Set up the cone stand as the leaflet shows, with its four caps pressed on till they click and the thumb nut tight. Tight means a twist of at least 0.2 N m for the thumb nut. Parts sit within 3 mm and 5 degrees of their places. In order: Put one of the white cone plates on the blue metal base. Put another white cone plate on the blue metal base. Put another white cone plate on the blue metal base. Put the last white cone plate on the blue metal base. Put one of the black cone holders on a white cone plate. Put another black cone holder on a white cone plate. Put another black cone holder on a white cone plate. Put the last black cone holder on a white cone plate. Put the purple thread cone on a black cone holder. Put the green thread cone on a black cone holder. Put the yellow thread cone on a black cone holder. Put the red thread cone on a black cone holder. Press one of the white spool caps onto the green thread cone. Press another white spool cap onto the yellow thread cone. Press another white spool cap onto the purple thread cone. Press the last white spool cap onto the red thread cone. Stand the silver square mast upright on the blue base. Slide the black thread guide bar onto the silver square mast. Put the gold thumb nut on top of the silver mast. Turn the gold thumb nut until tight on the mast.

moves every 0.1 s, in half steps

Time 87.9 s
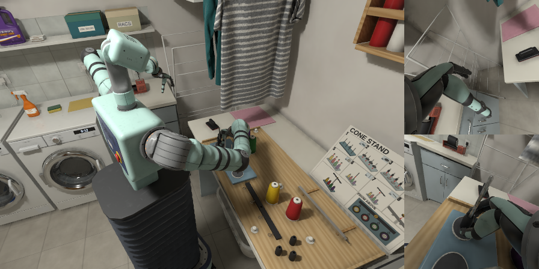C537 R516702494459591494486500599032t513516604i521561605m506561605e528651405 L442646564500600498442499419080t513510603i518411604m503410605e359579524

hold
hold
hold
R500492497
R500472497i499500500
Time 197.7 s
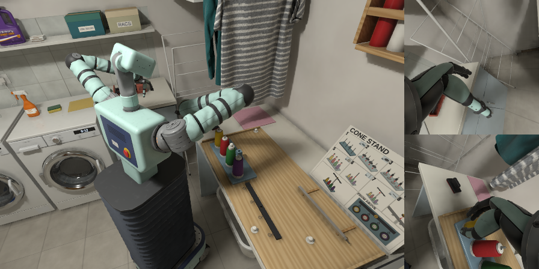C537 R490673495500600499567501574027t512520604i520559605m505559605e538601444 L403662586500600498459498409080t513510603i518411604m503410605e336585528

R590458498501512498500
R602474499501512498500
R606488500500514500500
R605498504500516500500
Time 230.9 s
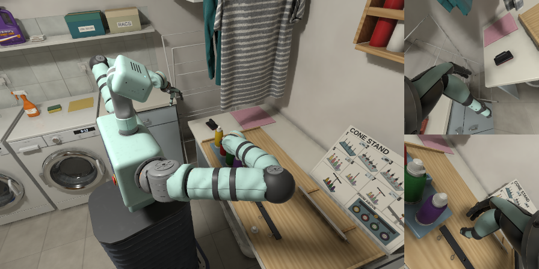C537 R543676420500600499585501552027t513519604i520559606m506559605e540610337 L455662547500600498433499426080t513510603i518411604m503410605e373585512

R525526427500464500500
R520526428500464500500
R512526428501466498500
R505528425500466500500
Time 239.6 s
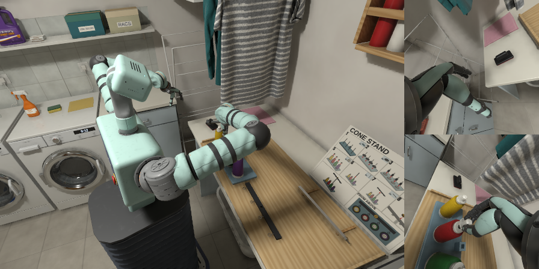C537 R521671476500600499521501598008t512527604i520547606m506548605e537606385 L455662548500600498433498426080t513510603i518411604m503410605e373585513

R498506496
R498506496
R500506497
R500508497
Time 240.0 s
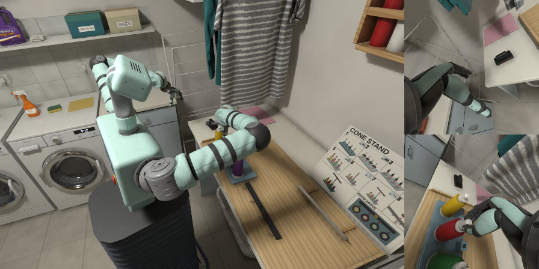C537 R521673475500600499521501598008t512527604i520547606m506549605e538608385 L455662548500600498433499426080t513510603i518411604m503410605e373585513

hold
hold
hold
R500502497
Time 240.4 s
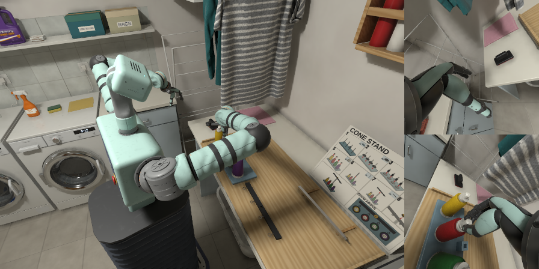C537 R521674475500600499521501598008t512527604i520547606m506549605e538608386 L455662548500600498433499426080t513510603i518411604m503410605e373585513

R500506497
R498508499
R498510499t502507499m500498500
R500514497
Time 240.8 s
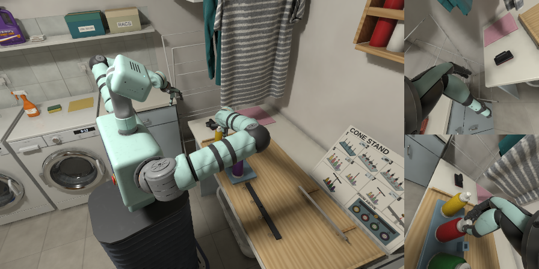C537 R521675476500600500521500598008t512526604i520546605m506548605e538609386 L455662547500600498433499426080t513510603i518411604m503410605e373585513

R500516497t503509498
Rt501509498m500497499
hold
R500510497
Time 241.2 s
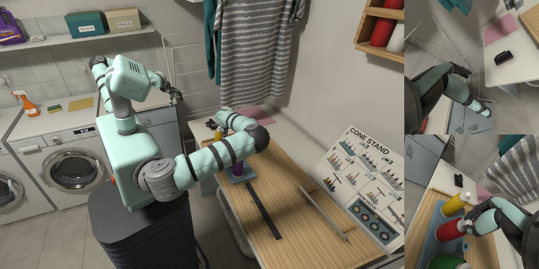C537 R521675476500600500521500598008t512526605i520546605m506548605e538610386 L454662547500600498433499426080t513510603i518411604m503410605e373585513

R501502496
R501498496
R499496494
hold
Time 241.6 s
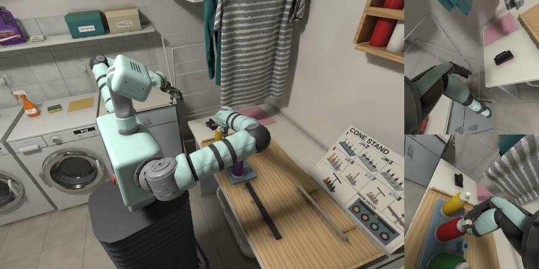C537 R521675475500600499521501598008t512527605i520547605m506548605e538609386 L455662548500600498433498426080t513510603i518411604m503410605e373585513

Rt501508498
R500496497t501506499m499498499
hold
Rt501505499i499497499m500498499
Rt500502500i500499500m501500500
Rt500500499i500501500m501501500
Rt500499500i500501500m500502500
Rt500498500i500502500m500502500
Rt500498500i500503500m500503500
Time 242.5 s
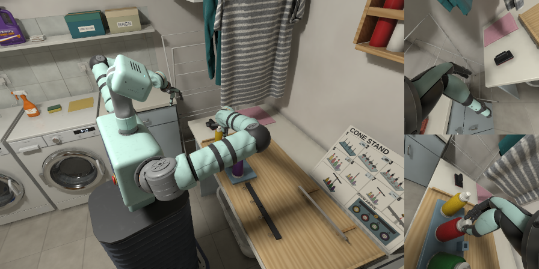C537 R521675475500600499521501598012t512525605i520549606m506550605e538609386 L455662548500600498433499426080t513510603i518411604m503410605e373585513

Rt500495500i500508500m500506500
Rt500494500i500510500m500508500
Rt501496500
hold
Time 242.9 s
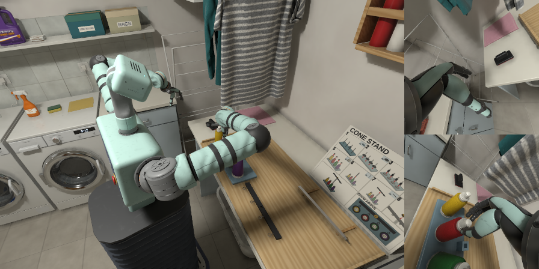C537 R521675476500600499521501598024t512520605i520557606m506557605e538609386 L455662548500600498433498426080t513510603i518411604m503410605e373585513

hold
hold
R498492496
R502472494
R509454491
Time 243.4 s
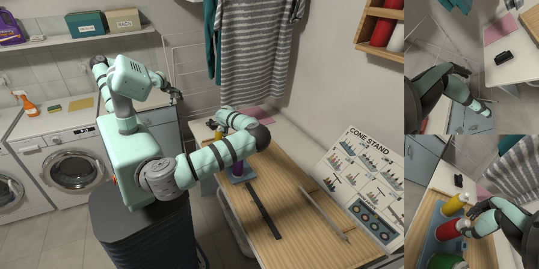C537 R521673475500600499521501598027t513519605i520559606m506559605e538607385 L455662548500600498433498426080t513510603i518411604m503410605e373585513

R528458478502502501500
R551472460503508502500
R566490449504512505500
R575504443505514506500
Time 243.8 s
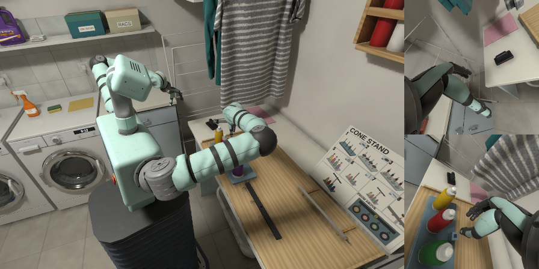C537 R531667468498600501526499596027t513519605i520559606m506559605e540605375 L455662548500600498433499426080t513510603i518411604m503410605e373585513

R580512439505518506500
R584514437507520507500
R585516436507520507500
R584518435509522509500e504518439
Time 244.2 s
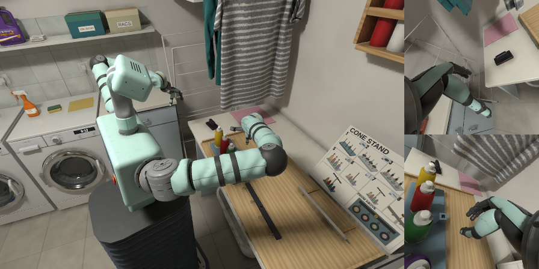C537 R550671455493599507540496592027t513519605i520559606m506559605e543610359 L455662548500600498433498426080t513510603i518411604m503410605e373585513

R581520432509524509500e500514441
R578524428507526510500
R577526427509526511500
R575528426510526510500
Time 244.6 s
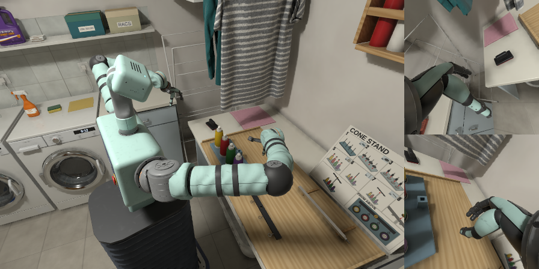C537 R565675443488598515555494583027t513519605i520559606m506559605e543614346 L455662548500600498433499426080t513510603i518411604m503410605e373585512

R575526423509526509500
R574522420509526509500
R569522417509526509500
R565524416509526511500
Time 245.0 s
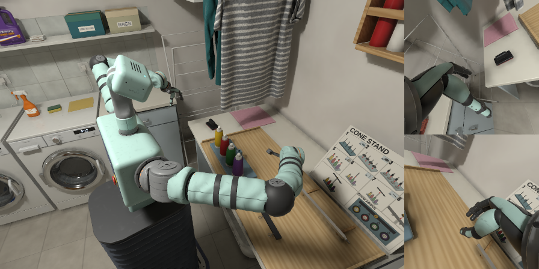C537 R583682424484595526573494568027t513519605i520559606m506559605e541619335 L455662547500600498433499426080t513510603i518411604m503410605e373585512

R563526415510526510500
R562526414509526509500
R557526413509524509500e492524477
R557524410509524509500
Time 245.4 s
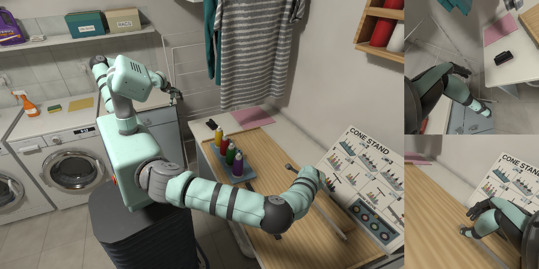C537 R597688405482592536585496552027t513519605i520559606m506559605e538625328 L455662547500600498433499426080t513510603i518411604m503410605e373585513

R554524411507522507500
R551524411507520507500
R550520413505520506500
R548518416504518505500
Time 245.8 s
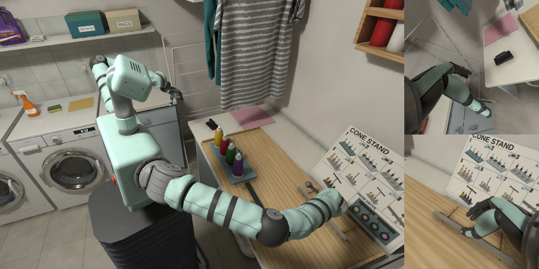C537 R609693386483588544593499538027t513519605i520559606m506559605e536633324 L455662547500600498433499426080t513510603i518411604m503410605e373585513

R538514429505512503500
R527512448503508502500
R513506472
hold
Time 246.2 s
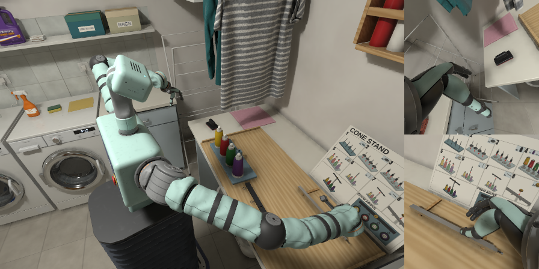C537 R616697375484587547595501532027t513519605i520559606m506559605e536638326 L455662547500600498433499426080t513510603i518411604m503410605e373585513

hold
hold
hold
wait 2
R497496500
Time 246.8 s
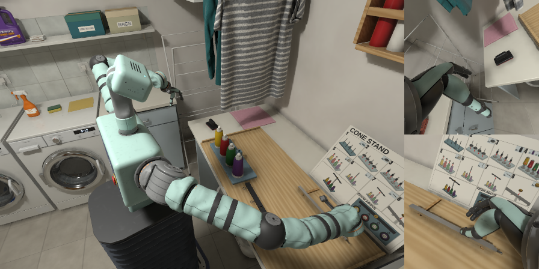C537 R616696375484587547595500532027t513519605i520559606m506559605e536638326 L455662547500600498433499426080t513510603i518411604m503410605e373585513

hold
R497496500
R497496500
hold
R497504505t500499500i500501500m500502500
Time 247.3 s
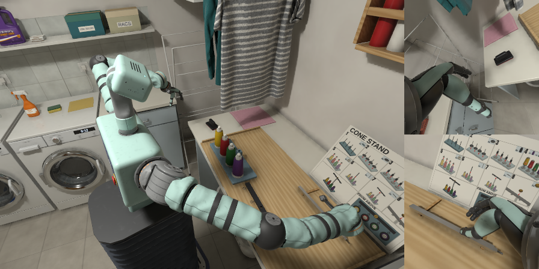C537 R616696375484587547595500532027t513519605i520559606m506559605e536638326 L455662547500600498433499426080t513510603i518411604m503410605e373585513

R493520513
R492534521
R491542526
R491538523
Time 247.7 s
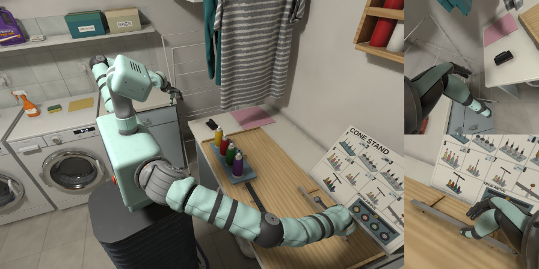C537 R614705380484587547595501532029t513519605i520560606m506561605e536643329 L455662547500600498433499426080t513510603i518411604m503410605e373585513

R490530517
R493518510
R495504504
hold
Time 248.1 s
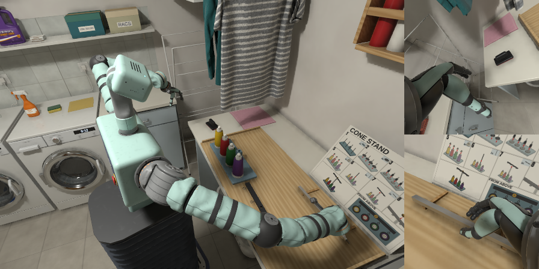C537 R613709382484587547595500532029t513519605i520560606m506561605e536645330 L455662547500600498433499426080t513510603i518411604m503410605e373585513

R498496499
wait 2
Rt500507500i500493500m500495500
R496496499
Rt500507500i500493500m500495500
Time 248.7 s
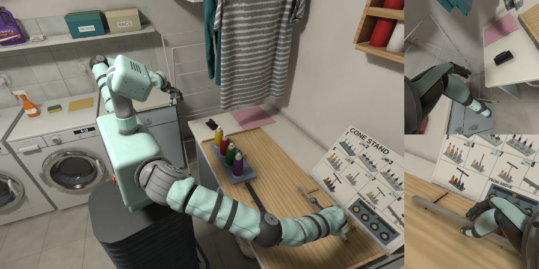C537 R613709382484587547595500532021t513523605i520556606m506557605e536645330 L455662547500600498433499426080t513510603i518411604m503410605e373585513

Rt500506500i500493500m500495500
Rt500506500i500493500m500495500
Rt500506499i500492499m500495500
Rt500500499i499496499m500495500
